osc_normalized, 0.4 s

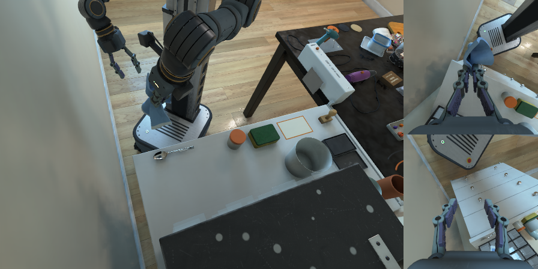R 187 -107 808, 6 47 -88, -52 77 37, 60. L 377 147 1012, -6 -33 -94, -94 33 -5, 6. Camera 655 334 1450, -48 -10 -87, -42 90 13

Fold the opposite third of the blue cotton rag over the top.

[0.007, 0.064, 0.194, 0.188, -0.225, 0.167, -0.14, -0.129, -0.132, -0.051, -0.132, 0.062, -0.004, 0.87]
